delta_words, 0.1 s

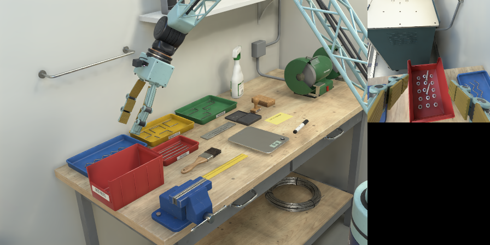R -229 607 1352, -47 84 -26, -49 -1 87, 100. Base. Camera 873, -3 42 91, 100 7 0

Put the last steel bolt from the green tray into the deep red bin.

R right 9 up 9 away 6 tipright 1 B500500500
